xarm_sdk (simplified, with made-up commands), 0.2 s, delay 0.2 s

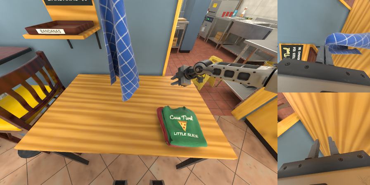R 615 -231 139, 51 33 -79, -85 9 -52, 28. L 499 98 557, 85 -7 -53, -53 -5 -84, 2. Base. Head 0 45. Camera 121 0 526, 71 0 -71, 0 -100 0
right.set_servo_cartesian([615.5, -231.4, 138.7, -146.9, 18.9, -83.8])
right.set_gripper_position(216)
left.set_servo_cartesian([499.4, 98.1, 557.2, -122.1, -4.3, -91.8])
left.set_gripper_position(16)
base.move(0.0, 0.0, 0.0)
head.move(0.0, 45.0)

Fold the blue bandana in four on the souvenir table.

right.set_servo_cartesian([609.6, -231.3, 142.6, -146.8, 19.7, -85.0])
right.set_gripper_position(239)
left.set_servo_cartesian([502.9, 97.1, 557.1, -122.1, -4.3, -91.6])
left.set_gripper_position(27)
